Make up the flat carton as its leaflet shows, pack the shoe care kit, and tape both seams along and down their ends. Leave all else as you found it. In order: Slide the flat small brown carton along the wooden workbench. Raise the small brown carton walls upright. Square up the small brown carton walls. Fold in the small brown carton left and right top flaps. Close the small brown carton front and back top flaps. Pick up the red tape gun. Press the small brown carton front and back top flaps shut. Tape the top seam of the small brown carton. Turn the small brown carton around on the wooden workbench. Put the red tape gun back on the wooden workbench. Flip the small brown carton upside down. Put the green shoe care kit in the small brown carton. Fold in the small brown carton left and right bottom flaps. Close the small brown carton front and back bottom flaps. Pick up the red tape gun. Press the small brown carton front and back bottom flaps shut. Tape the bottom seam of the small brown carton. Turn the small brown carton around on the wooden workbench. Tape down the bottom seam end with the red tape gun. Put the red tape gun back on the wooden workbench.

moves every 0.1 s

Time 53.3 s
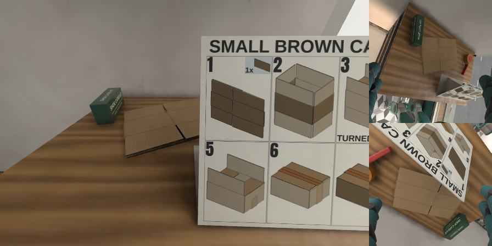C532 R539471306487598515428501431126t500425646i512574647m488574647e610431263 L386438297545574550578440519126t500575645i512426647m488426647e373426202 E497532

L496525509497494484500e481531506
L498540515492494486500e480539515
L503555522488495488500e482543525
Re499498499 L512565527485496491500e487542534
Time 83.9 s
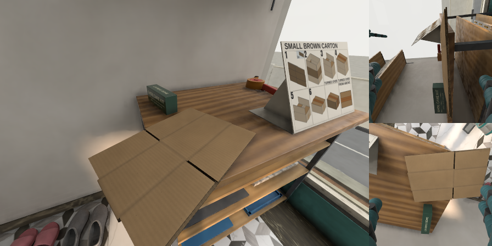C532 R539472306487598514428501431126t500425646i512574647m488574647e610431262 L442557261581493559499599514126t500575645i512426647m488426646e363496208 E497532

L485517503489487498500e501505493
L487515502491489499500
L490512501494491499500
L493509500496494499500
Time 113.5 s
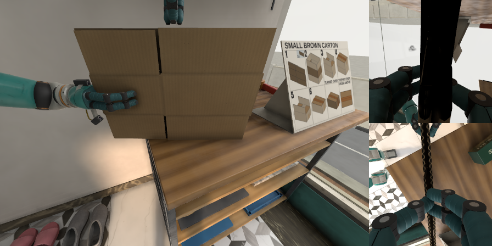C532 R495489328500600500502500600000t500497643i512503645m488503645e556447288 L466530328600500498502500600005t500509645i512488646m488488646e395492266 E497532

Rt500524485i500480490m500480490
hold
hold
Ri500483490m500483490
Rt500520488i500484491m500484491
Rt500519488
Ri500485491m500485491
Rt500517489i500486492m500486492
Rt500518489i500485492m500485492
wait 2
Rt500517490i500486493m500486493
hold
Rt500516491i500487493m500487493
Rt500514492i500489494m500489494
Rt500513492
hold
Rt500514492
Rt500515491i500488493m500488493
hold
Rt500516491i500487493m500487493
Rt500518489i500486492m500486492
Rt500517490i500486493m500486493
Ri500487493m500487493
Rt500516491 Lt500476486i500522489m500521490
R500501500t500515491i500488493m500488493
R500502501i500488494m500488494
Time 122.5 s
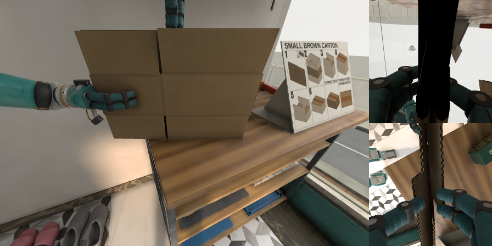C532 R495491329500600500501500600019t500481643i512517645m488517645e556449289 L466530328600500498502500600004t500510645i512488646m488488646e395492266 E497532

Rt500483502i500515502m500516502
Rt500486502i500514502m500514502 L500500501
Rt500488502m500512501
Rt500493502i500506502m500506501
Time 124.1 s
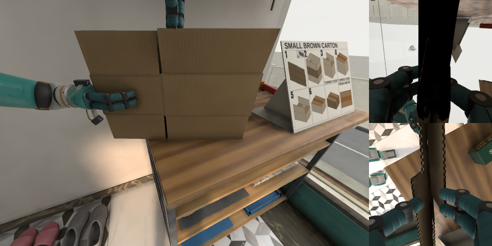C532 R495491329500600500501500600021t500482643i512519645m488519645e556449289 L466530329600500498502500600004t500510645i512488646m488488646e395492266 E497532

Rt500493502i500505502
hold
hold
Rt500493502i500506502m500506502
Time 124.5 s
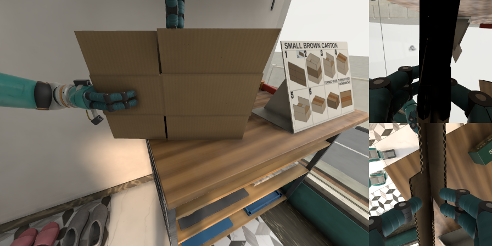C532 R495491329500600501501499600023t500480644i512520645m488520645e556449289 L466530329600500498502500600004t500510645i512488646m488488646e395492266 E497532

R500506500t500487502i500513502m500513502
Rt500478502i500521501m500521501
Rt500477502i500522501m500522501
Rt500478501i500520500m500520500
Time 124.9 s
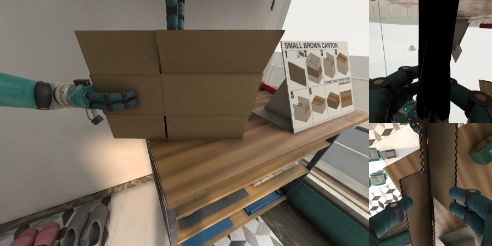C532 R495492329500600500501500600052t500466645i512535646m488535646e557449289 L466530329600500498502500600004t500510645i512488646m488488646e395492266 E497532

Rt500480500i500518500m500517500
Rt500482500i500515500m500515500
Rt500487499i500505500m500505500
Ri500497500m500497500
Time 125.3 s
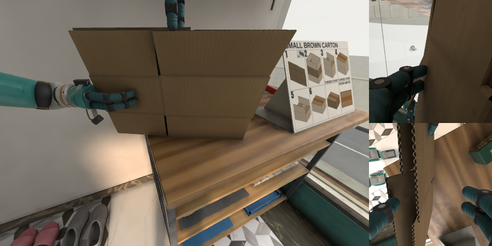C532 R495492329500600500502500600083t500449645i512549646m488549646e557449289 L466530328600500498502499600005t500510645i512490646m488487646e395492266 E497532

R499501500i500495500m500495500
R499502500t500498500
R500503499t500499500
R500503499t500501500m500499500
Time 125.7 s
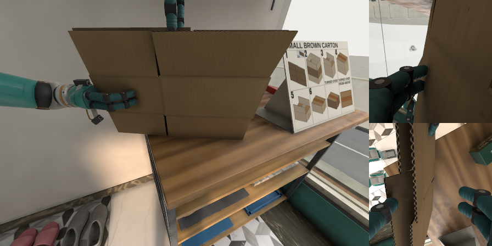C532 R495493329500600500502500600080t500448645i512545646m488545646e557449289 L466530328600500498502499600005t500510645i512490645m488487646e395492266 E497532

R500503500t500502500
R500503500t500503501
Rt500503501
Rt500502501
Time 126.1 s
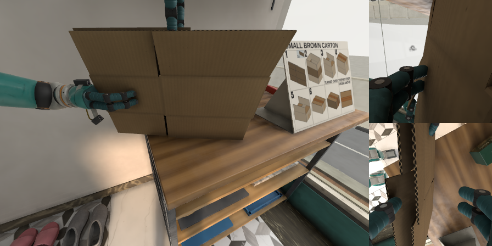C532 R495494329500600500502500600075t500453645i512545646m488545646e557450289 L466530329600500498502499600005t500510645i512490645m488487646e395492266 E497532

Rt500501500
hold
R499498500
R499493500
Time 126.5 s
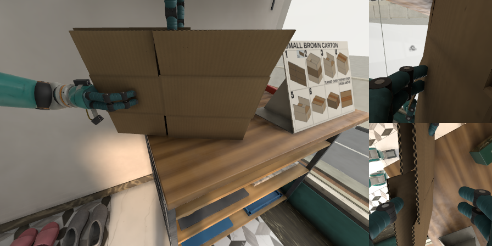C532 R495493329500600500502500600073t500455645i512545646m488545646e557450289 L466530329600500498502499600005t500510645i512490645m488487646e395492266 E497532

R499488500
R500487499
R501490499
Rt500501500
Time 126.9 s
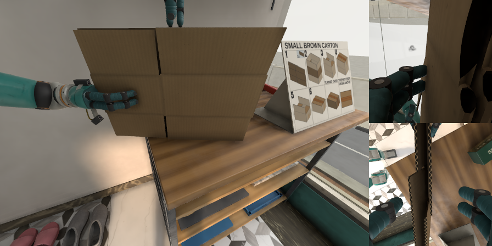C532 R495488328500600500502500600074t500454645i512545646m488545646e556447288 L466530329600500498502500600004t500510645i512489646m488488646e395492266 E497532

hold
hold
Rt500505500i500495500m500495500
R501501499
R500501498t500505500i500495500m500495500
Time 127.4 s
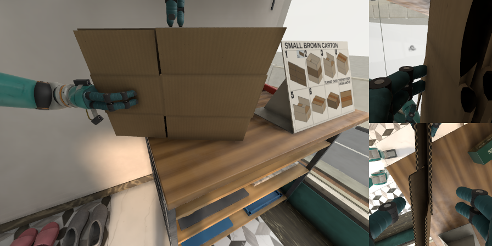C532 R495488328500600500502500600065t500459645i512541646m488541646e556447288 L466530329600500498502500600004t500510645i512489646m488488646e395492266 E497532

R500500497t500505500i500495500m500495500
Rt500505500i500495500m500495500
R500500498t500505500i500495500m500495500
R500501498t500505500i500495500m500495500
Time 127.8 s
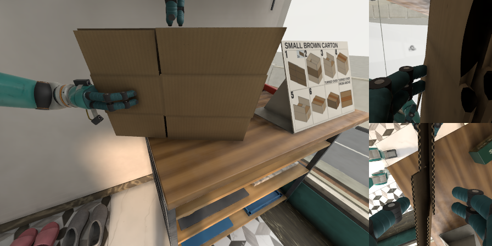C532 R495488327500600500502500600054t500464645i512536646m488536646e557447288 L466530329600500498502500600004t500510645i512489646m488488646e395492266 E497532

R500501497t500505500i500495500m500495500
Rt500505500i500495500m500495500
R500500498t500505500i500495500m500495500
R500500498t500505500i500495500m500495500
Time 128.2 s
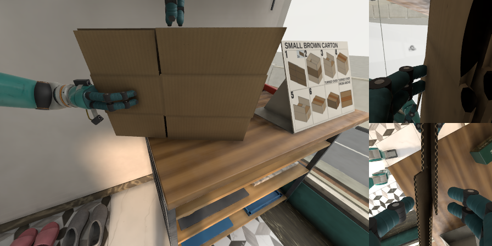C532 R495488326500600500502500600044t500470645i512531646m488531647e557447289 L466530329600500498502500600004t500510645i512489646m488488646e395492266 E497532

R500500497t500505500i500495500m500495500
Rt500505500i500495500m500495500
R500500498t500505500i500495500m500495500
Rt500505500i500495500m500495500
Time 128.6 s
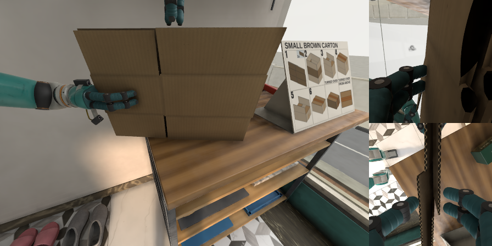C532 R495488325500600500502500600031t500477645i512524646m488524647e558447289 L466530329600500498502500600004t500510645i512489646m488488646e395492266 E497532

Rt500505500i500495500m500495500
Rt500505500i500495500m500495500
Rt500505500i500495500m500495500
R500501500t500505500i500495500m500495500
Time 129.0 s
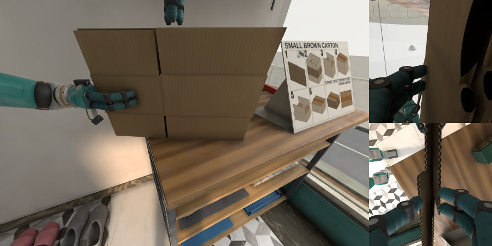C532 R495488325500600500502500600019t500483645i512518646m488518647e558447289 L466530329600500498502500600004t500510645i512489646m488488646e395492266 E497532

R500503500t500505500i500495500m500495500
R500506499t500505500i500495500m500495500
R500509500t500505500i500495500m500495500
R501509500t500505500i500495500m500495500 Li500520490
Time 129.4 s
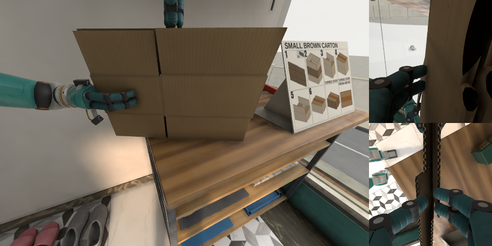C532 R495490325500600501502499600005t500489645i512511646m488511646e558449289 L466530328600500498502500600004t500510645i512489646m488488646e395492266 E497532

R501511500t500505500i500496501m500496501
R501514500t500505500i500498501m500498501
R501515500t500504500i500499502m500499502e503504501
R501515500i500501503m500501503
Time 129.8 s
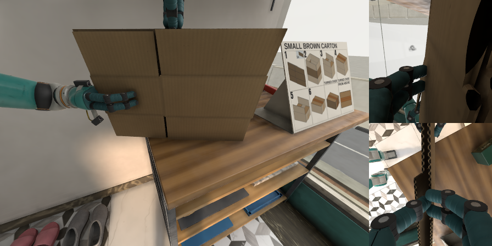C532 R495491325500600501502499600000t500492646i512501643m488501643e559449289 L466530329600500498502500600004t500510645i512489646m488488646e395493267 E497532

R502515501t500501500
Rt500507497i500504503m500505503
hold
hold
R501510502i500505503m500505503
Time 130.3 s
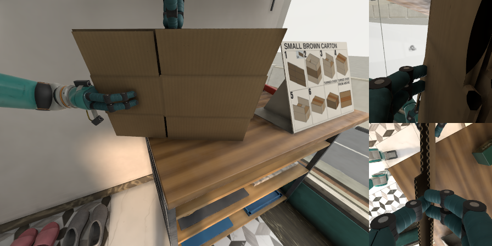C532 R495491325499600501502499600000t500492646i512500642m488500642e559449289 L466530329600500498502500600004t500510645i512489646m488488646e395493267 E497532

R501507502
R501506502
hold
hold
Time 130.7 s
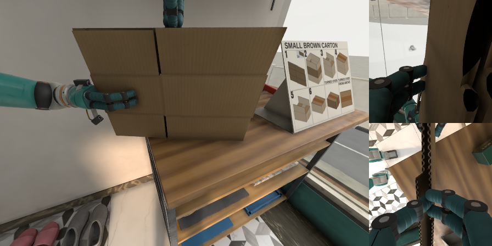C532 R495491325500600500502500600000t500493646i512502643m488502643e559448289 L466530329600500498502500600004t500510645i512489646m488488646e395492267 E497532

R501507502
R501508504t500499499i500508503m500509503
R501508505t500487500i500518504m500518504
R501509505t500482500i500519504m500519504
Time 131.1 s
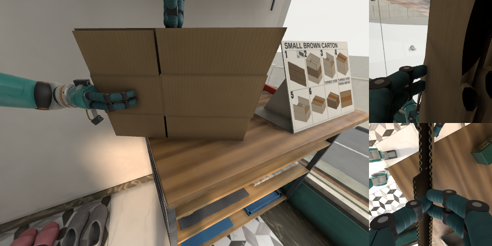C532 R495491326500600501502499600000t500490645i512505643m488505643e558448289 L466530329600500498502500600004t500510645i512489646m488488646e395492267 E497532

R500510505t500481500i500522504m500522504
R500511505i500523503m500524503
R500512505t500491500i500521502m500522502
R500511504t500493501i500517502m500517502
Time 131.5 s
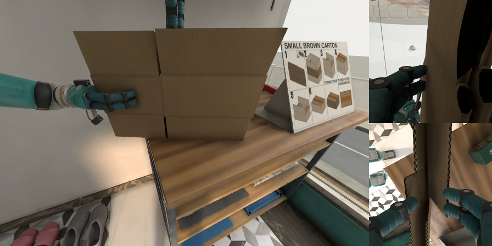C532 R495492328500600501502499600037t500474645i512527645m488529646e557449289 L466530329600500498502500600004t500510645i512489646m488488646e395492267 E497532

Rt500494501i500512502m500508501
Ri500498500m500496500
Ri500492500m500492500
Ri500491500
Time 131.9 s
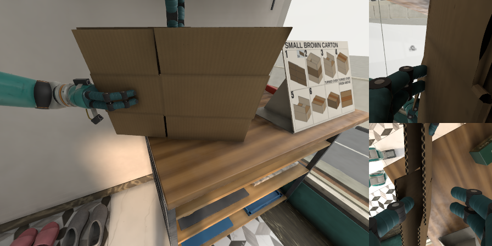C532 R495493329500600500502500600047t500469646i512533647m488532647e557449289 L466529329600500498502499600005t500510645i512489646m488488646e395492266 E497532

Rt500499500m500496500
Rm500498500
R500503500
Rt500500501
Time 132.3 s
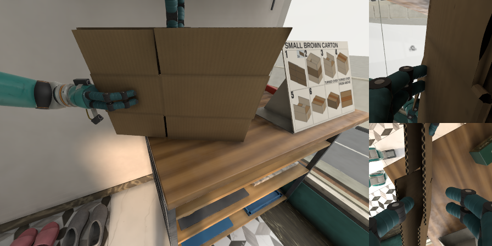C532 R495494329500600500502500600042t500469645i512528647m488528647e557450289 L466529329600500498502499600005t500510645i512489646m488488646e395492266 E497532

Rt500501500
hold
hold
R500495500
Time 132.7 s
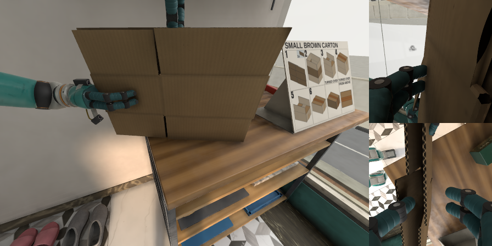C532 R495494329500600500502500600040t500471645i512528647m488528647e557450289 L466529329600500498502500600005t500510645i512489646m488488646e395492266 E497532

R500488500
R499486500
R499489500
R500494500
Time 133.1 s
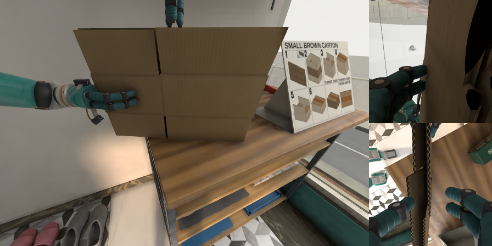C532 R495488328500600500502500600040t500471645i512528647m488528647e556447288 L466530329600500498502500600005t500510645i512489646m488488646e395492266 E497532

Rt500501500
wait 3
Lt500475485i500519491
R500500501
hold
R500500500
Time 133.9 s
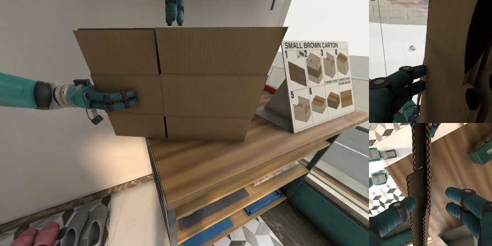C532 R495488329500600500502500600040t500471645i512528647m488528647e555447288 L466530329600500498502500600005t500510645i512489646m488488646e395492266 E497532

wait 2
Rt500504500i500495500m500495500
Rt500505500
Rt500505500i500494500m500495500
Rt500505500i500494500m500495500
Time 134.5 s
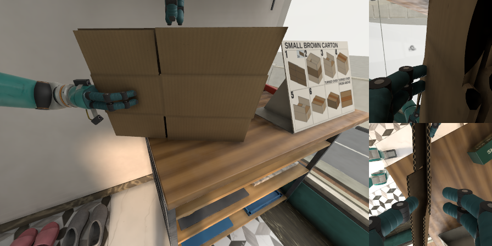C532 R495488329500600500502500600030t500476645i512523647m488524647e556447288 L466530329600500498502500600005t500510645i512489646m488488646e395492266 E497532

Rt500505500i500494500m500495500
Rt500505500i500494500m500494500
Rt500505500i500494500m500494500
Rt500505500i500494500m500494500
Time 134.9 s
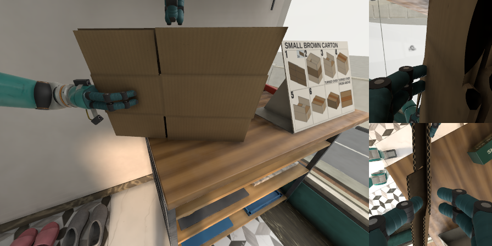C532 R495488329500600500502500600019t500481645i512517647m488518647e556447288 L466530329600500498502500600005t500510645i512489646m488488646e395492266 E497532

Rt500505500i500494500m500494500
Rt500505500i500494500m500494500
Rt500505500i500494500m500494500
Rt500505500i500494500m500494500
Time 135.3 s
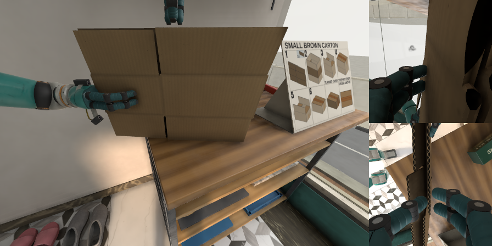C532 R495488329500600500502500600005t500488645i512509647m488510647e556447288 L466530329600500498502500600005t500510645i512489646m488488646e395492266 E497532

Rt500505500i500495499m500494499
Rt500505500
Rt500502499i500497499
Rt500510495i500491496m500491496
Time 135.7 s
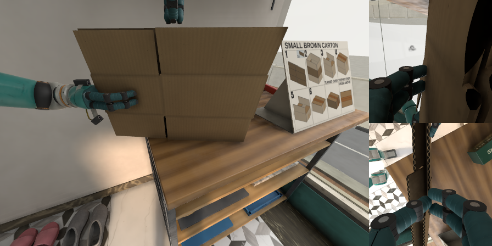C532 R495488329500600500502500600000t500493645i512505646m488505646e556447288 L466530329600500498502500600005t500510645i512489646m488488646e395492266 E497532

Rt500519489i500484492m500484492
Rt500524485i500480489m500480489
hold
R500500499
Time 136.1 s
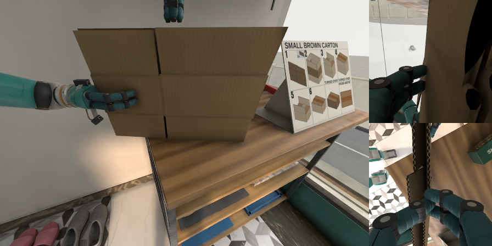C532 R495488329500600500502500600000t500498643i512500645m488501644e555447288 L466530329600500498502500600005t500510645i512489646m488488646e395492266 E497532

R499500492
R499501486
R499504489
R500508496
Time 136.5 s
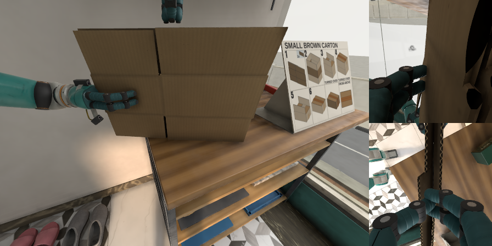C532 R495489324500600500501500600000t500498643i512500645m488501644e558447289 L466530329600500498502500600005t500510645i512489646m488488646e395492266 E497532

R500509500
R500510501
R500509500
R500508500
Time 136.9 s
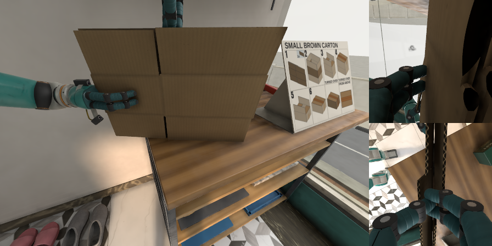C532 R495493324500600500502500600000t500498643i512500645m488500644e558450289 L466530329600500498502500600005t500510645i512489646m488488646e395492266 E497532

hold
hold
hold
R501503501t500516490i500487493m500488493 Lt500486493i500510496m500511496
R501504501t500496499i500507500m500507500 Lt500501500i500501500m500501500
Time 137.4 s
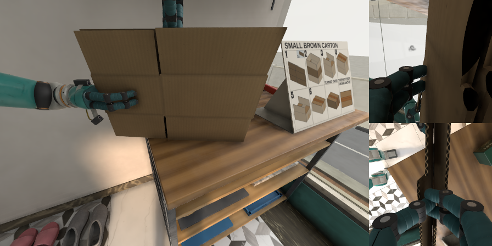C532 R495494325500600500502500600000t500498643i512500645m488500644e559450289 L466530329600500498502500600005t500510645i512489646m488488646e395492266 E497532

R500505502t500477503i500523502m500524503 Lt500501500i500499500m500499500
R500506502t500470503i500530502m500530503 Lt500502500i500497500m500497500
R500507503t500471503i500527502m500529502 Lt500502500i500496500m500496500
R500508504t500472500i500527499m500529499 Lt500507499i500492500m500492500
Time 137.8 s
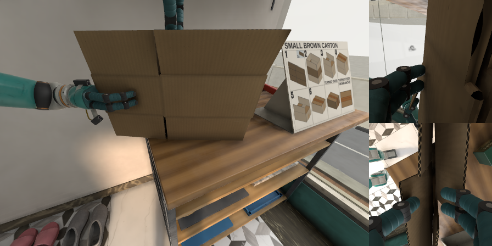C532 R495495326500600500502500600034t500474645i512525647m488525647e558451289 L466530329600500498502500600015t500516646i512485646m488484646e395492266 E497532

R500508503t500477499i500523499m500524498 Lt500516499i500482500m500483500
R500509502t500481499i500518498m500519498 Lt500521498i500477499m500478499
R500508502t500486499i500512499 Lt500518498i500486500m500485500
R500508501t500503501i500496501m500496501 Lt500508499i500496500m500496500
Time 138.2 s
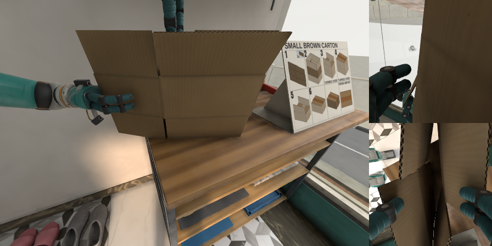C532 R495497327500600501502499600076t500455644i512547645m488549645e558452290 L466530329600500498502500600056t500537645i512465646m488464646e395492266 E497532

Rt500519499i500483500m500483500 Lt500498500i500502500m500503500
Rt500530495i500475498m500474498 Lt500495501
Rt500527493i500477496m500475497 Lt500494501m500502500
Rt500511498i500489499m500486499
